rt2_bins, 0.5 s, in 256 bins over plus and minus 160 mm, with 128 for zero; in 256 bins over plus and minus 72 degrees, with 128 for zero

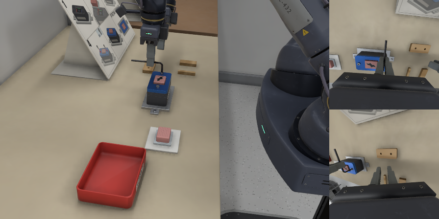R 487 -299 78, 0 42 -91, 0 -91 -42, 18. L 497 -130 97, 1 -1 -100, -1 -100 1, 4. Base. Camera 376 771 521, 6 -84 -54, -99 -12 6

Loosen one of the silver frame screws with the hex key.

0 128 128 128 128 128 128 213 126 137 128 128 128 162 255 128 128 128
